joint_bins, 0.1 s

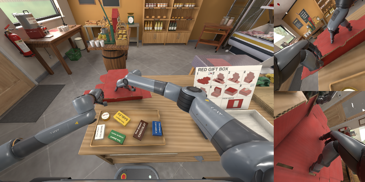R joints 71 18 -72 62 81 -39 -42, 675 119 836, 35 1 -94, 3 100 2, 72, tips 17 -13 121, 29 108 123, 6 44 75, -13 40 67. L joints 8 66 -36 130 4 -64 74, 531 245 884, 27 4 -96, -95 -11 -27, 2, tips 17 -34 123, 24 -56 121, 6 -49 125, -13 -50 121. Torso joints 622. Base. Head 0 46. Camera 127 -1 1378, 70 0 -72, 0 -100 0

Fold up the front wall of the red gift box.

128 128 128 128 128 128 128 152 128 128 128 128 128 128 128 128 128 128 128 128 135 128 128 126 143 124 122 1 128 128 129 128 128 128 128 129 127 128 128 128 128 128 128 128 128 128
